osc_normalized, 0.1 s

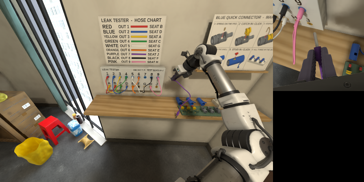R 797 -285 1109, 54 22 -81, 37 -93 0, 12. Base. Camera 259 -5 1365, 84 -5 -54, -6 -100 0

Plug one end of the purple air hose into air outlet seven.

[0.000, 0.086, 0.088, -0.001, 0.000, -0.167, 1.00, 0.000, 0.000, 0.000]
